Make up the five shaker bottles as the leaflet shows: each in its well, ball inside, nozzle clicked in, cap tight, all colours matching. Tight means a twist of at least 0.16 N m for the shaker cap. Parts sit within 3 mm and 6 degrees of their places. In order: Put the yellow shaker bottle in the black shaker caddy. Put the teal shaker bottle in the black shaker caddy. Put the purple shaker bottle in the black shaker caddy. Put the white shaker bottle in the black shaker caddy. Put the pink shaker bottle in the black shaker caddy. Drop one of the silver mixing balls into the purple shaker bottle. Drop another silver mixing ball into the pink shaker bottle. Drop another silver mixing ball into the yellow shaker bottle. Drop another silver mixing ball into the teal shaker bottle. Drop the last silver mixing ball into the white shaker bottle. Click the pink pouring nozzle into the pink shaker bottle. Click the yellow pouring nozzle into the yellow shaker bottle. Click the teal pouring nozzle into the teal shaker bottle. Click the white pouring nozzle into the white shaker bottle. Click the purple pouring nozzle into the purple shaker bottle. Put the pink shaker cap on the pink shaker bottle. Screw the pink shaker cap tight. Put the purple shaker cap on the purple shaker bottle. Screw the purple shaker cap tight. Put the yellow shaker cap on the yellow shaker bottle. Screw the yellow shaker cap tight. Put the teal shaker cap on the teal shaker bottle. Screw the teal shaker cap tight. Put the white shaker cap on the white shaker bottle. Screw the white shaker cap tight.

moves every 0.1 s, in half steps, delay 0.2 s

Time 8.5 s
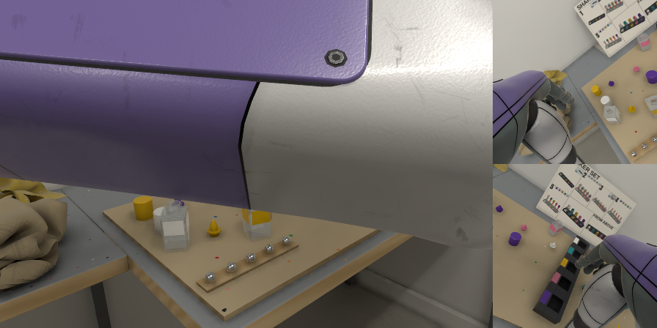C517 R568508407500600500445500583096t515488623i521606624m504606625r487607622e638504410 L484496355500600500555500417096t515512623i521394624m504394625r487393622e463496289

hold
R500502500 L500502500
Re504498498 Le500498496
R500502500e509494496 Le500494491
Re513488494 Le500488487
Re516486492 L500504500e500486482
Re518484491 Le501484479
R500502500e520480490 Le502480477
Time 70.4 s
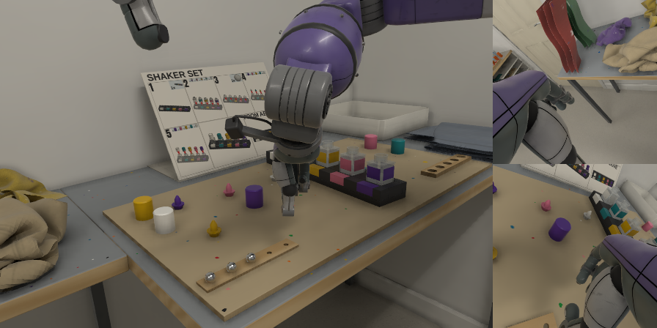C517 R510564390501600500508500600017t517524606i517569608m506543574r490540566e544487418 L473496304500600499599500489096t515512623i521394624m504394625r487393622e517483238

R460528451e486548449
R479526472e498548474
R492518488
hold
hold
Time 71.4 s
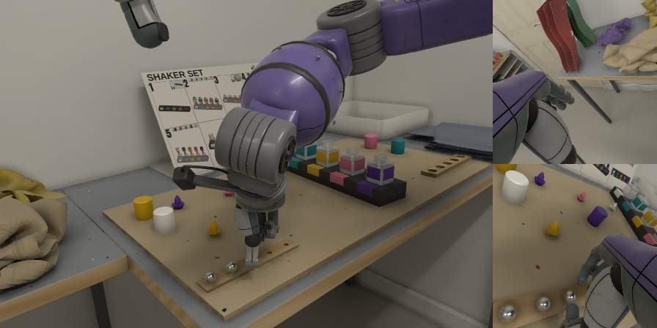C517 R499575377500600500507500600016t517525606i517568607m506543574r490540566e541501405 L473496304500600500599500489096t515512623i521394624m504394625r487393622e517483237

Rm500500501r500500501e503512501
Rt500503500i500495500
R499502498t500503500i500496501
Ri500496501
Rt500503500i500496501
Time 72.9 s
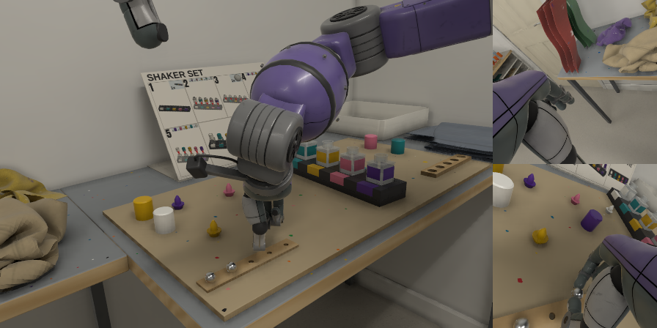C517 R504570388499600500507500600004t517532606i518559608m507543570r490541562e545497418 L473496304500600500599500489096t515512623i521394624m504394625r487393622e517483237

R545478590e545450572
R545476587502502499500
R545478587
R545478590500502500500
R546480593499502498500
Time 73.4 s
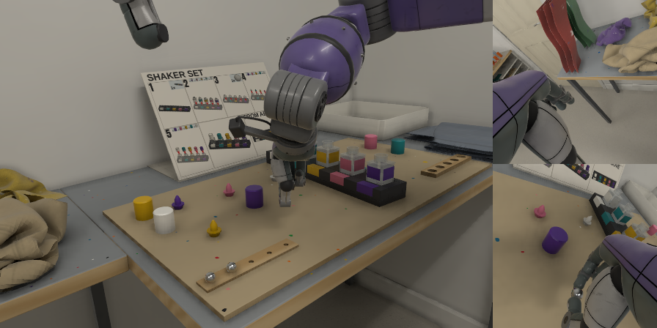C517 R515565409499600500508500600004t517532606i518559608m507543570r490541562e555487433 L473496304500600500599500489096t515512623i521394624m504394625r487393622e517483238

R547480595
R550480596502504499500
R550478591
R550480591
R548482588
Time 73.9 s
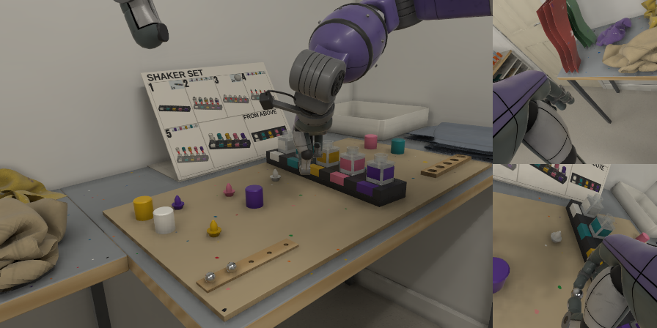C517 R528559435499600500510500599004t517532606i518559608m507543570r490541562e580480452 L473496304500600500599500488096t515512623i521394624m504394625r487393622e517483238

R549478590500502500500
R548474588
R546478584
R543486577502502499500
R534498559
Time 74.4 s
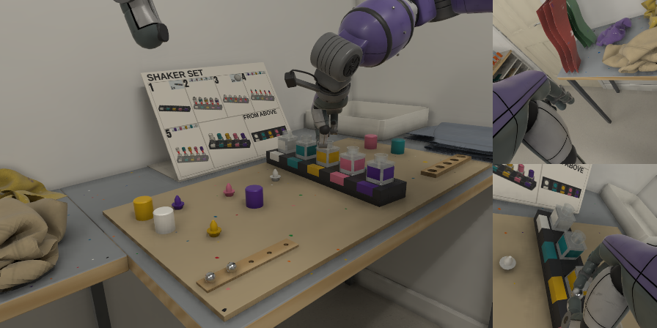C517 R541553458499600499511501599004t517532606i518559608m507543570r490541562e604478459 L473496304500600500599500489096t515512623i521394624m504394625r487393622e517483238

R521510537
R509510518
Ri501497498
R500500500
hold
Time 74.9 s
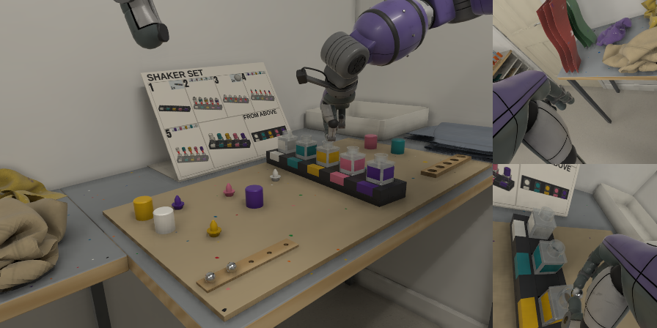C517 R546554467500600500512500599004t517532606i518559608m507543570r490541562e612480459 L473496304500600500599500489096t515512623i521394624m504394625r487393622e517483238

Rt500501500i500498499
Rt500501500i500499500
Rt500499500i500501500
Rt500498500i500502500
Rt500497500i500502500
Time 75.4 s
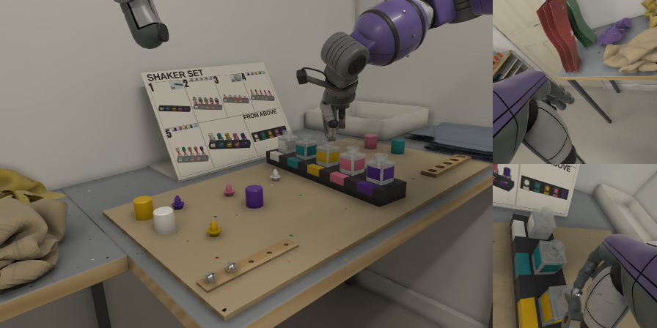C517 R546554467500600500512500599004t517532606i518559608m507543570r490541562e612480459 L473496304500600500599500489096t515512623i521394624m504394625r487393622e517483238

Rt500497500i500503500
Rt500496500i499506500m500500501r500500501
Rt500498500i499505500m500500503r500499503
Rm500500504
Rr500500503
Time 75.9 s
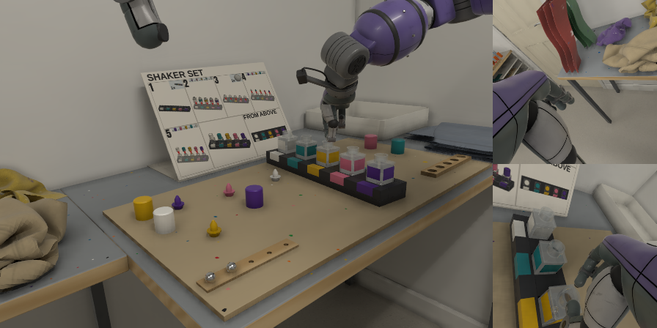C517 R546554467500600500512500599012t517527606i518566608m507543571r490541563e612480459 L473496304500600500599500489096t515512623i521394624m504394625r487393622e517483238

hold
Rr500500501
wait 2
R499496498
R495480489
R486466476
R468474449
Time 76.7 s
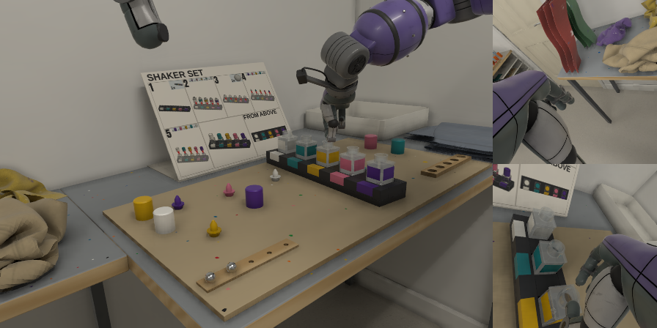C517 R546554467500600500512500599013t517527606i517567608m507543574r490540566e611479459 L473496304500600500599500489096t515512623i521394624m504394625r487393622e517483238

R450494422e422486492
R439512405499498498500e395490483
R437522400
R442526402
R445524402498498501500
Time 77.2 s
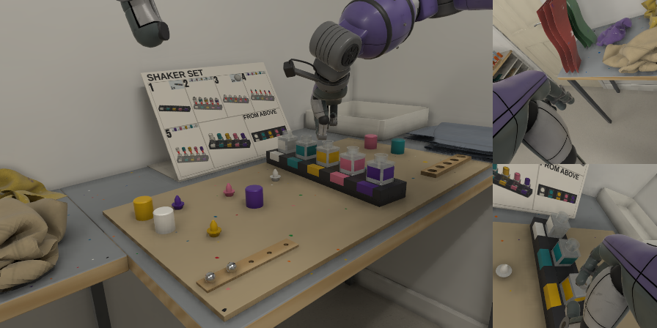C517 R535551450500600500511500599013t517527606i517567608m507543574r490540566e592477456 L473496304500600499599500489096t515512623i521394624m504394625r487393622e517483237

R447524399
R447524399t500497500i500503500
R444522401500498500500t499496500i499504500e404518438
R439520401
R438518399
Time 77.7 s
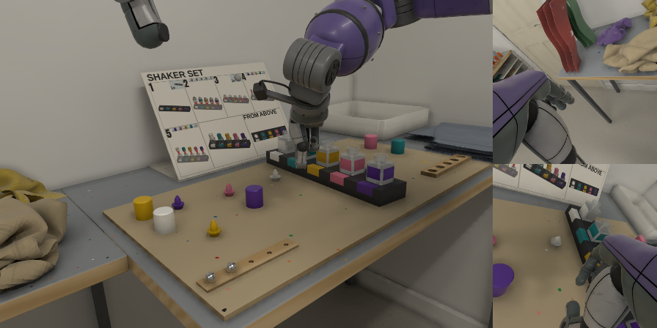C517 R521557424500600500510500599015t517526606i517568608m507543574r490540566e567482444 L473496304500600499599500489096t515512623i521394624m504394625r487393622e517483238

R441516400498498501500e421510417
R443518399e425500408
R445518398501496502500
R447522397
R449524398e457544405
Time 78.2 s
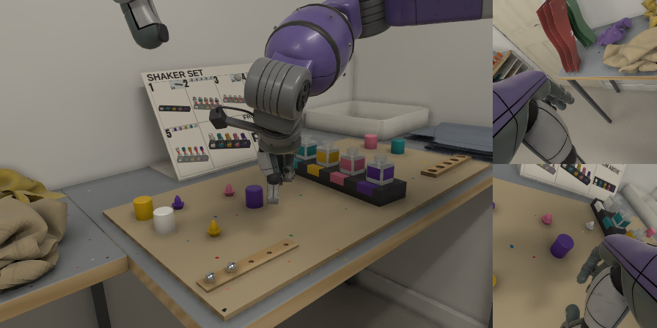C517 R505562398500600500509500600019t516523606i517571608m507543574r490540566e546485421 L473495304500600499599500489096t515512623i521394624m504394625r487393622e517483238

R449524407498498501500e471562414
R454526425e482570424
R465528448e494564443
R480526470e501546462
R491518487e503528483
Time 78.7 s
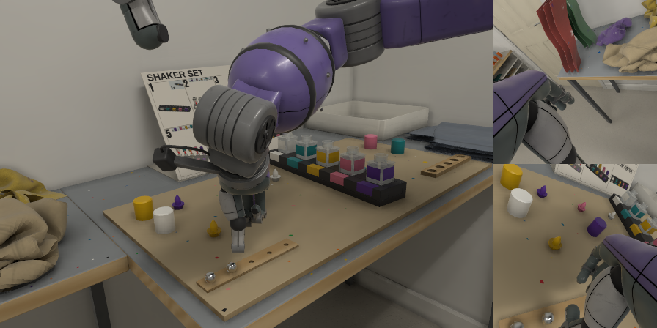C517 R493568374501600500507500600019t516523606i517571608m507543574r490540566e539500400 L473496304500600499599500489096t515512623i521394624m504394625r487393622e517483238

hold
hold
hold
R502510499t501503500i501497500
R504520498t500502499i500498499e504520496
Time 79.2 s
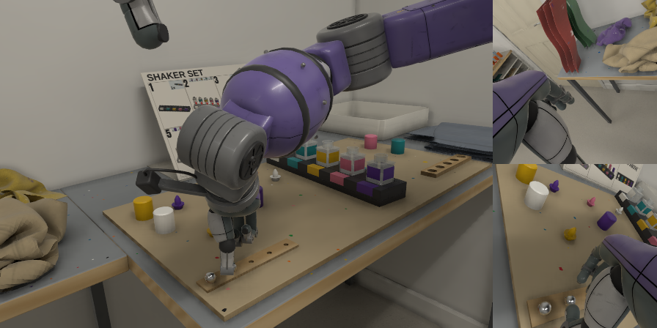C517 R491571371500600500507500600019t516523606i517571608m507543574r490540566e539503397 L473496304500600500599500489096t515512623i521394624m504394625r487393622e517483238

R505524497t500503499i500497499m500500498r500500498e506528495
R504522498t500503500i500496500m500500501r500500501e507526496
R502518499t501503501i501496501r500500501e507522496
R500510500i501496501r500500501e505516497
Rt501503500i501495500
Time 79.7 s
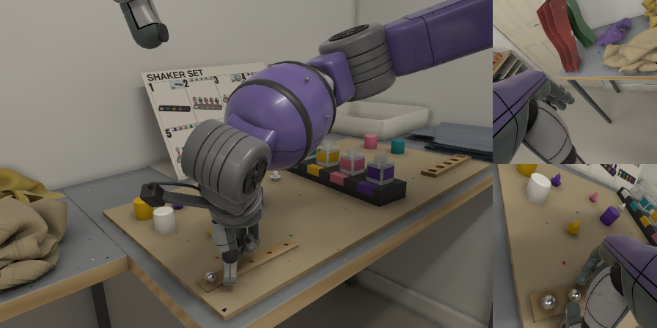C517 R492576371500600500507500600013t517527606i517566607m507543574r490540566e541509396 L473496304500600500599500489096t515512623i521394624m504394625r487393622e517483238

hold
Rt500503500i500496501
Rt500503500i500501501
Ri499502501
Rt500499500i499500500
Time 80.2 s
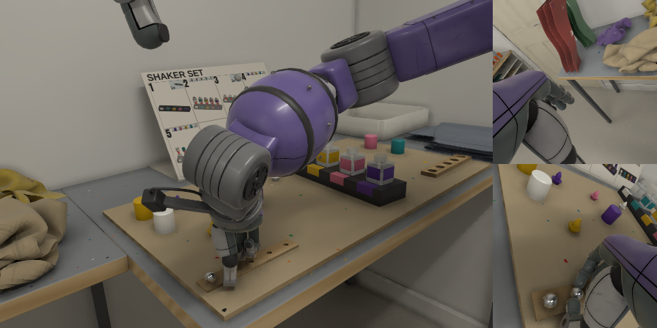C517 R491576371500600500507500600006t518531606i518560607m507543575r490540566e541510396 L473496304500600500599500489096t515512623i521394624m504394625r487393622e517483238

Rt500500499i500497499m500500498r500500498
Rt500501499m500500497r500500497
Rm500500497r500500497
Ri500497500m500500497r500500497
R502500499m500500497r500500497
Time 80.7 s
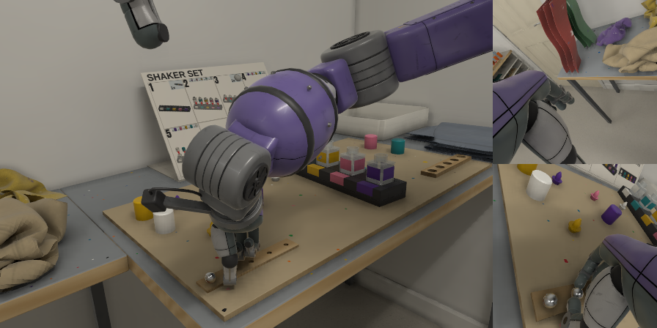C517 R491577371500600500507500600004t518532606i518560606m507543572r490540564e541510396 L473496304500600500599500489096t515512623i521394624m504394625r487393622e517483238

Rt500501500m500500497
Rt500502499m500500497r500501498
hold
hold
hold
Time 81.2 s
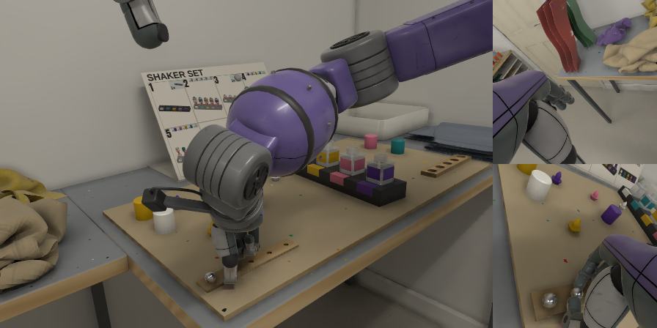C517 R492576371500600500507500600003t518533606i518559607m507543568r490541560e541509397 L473496304500600500599500489096t515512623i521394624m504394625r487393622e517483238

R507484514m500501499
R517468534t500501500m500501500
R525462568e513468581
R533472593500498500500m500500501e520448595
R536476605t500500499r500500501e528442598
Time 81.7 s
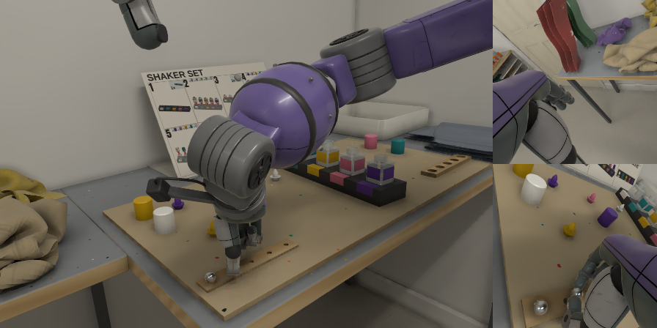C517 R494572376499600500507500600004t518533606i518559608m507544567r490541560e542506406 L473496304500600500599500489096t515512623i521394624m504394625r487393622e517483238

R539478606e537448593
R542484602501498497500m500500501e543450586
R544482606e551452584
R542478602
R539474606499500498500
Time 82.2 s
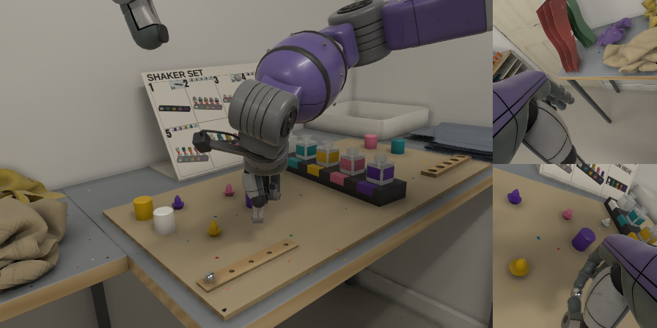C517 R504567402499600500505500600004t518533606i518559608m507544568r490541561e552492429 L473496304500600500599500489096t515512623i521394624m504394625r487393622e517483238

R535472601500498500500
R537474602m500500501r500500501
R538480599
R539484601499498498500
R543486604
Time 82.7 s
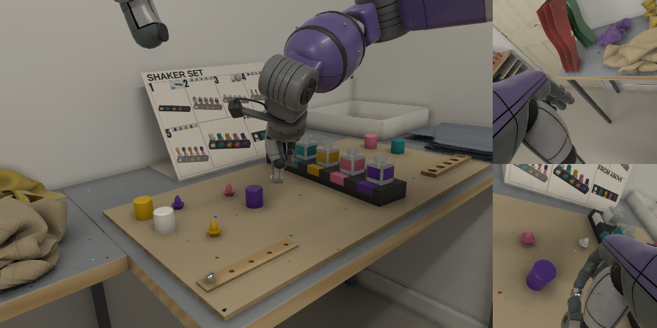C517 R514560429499600500504500600004t518533606i518559608m507544569r490541561e571485447 L473496304500600500599500488096t515512623i521394624m504394625r487393622e517483238

R545486605500498500500
R544484606
R539482601
R540480603502498499500
R541480600
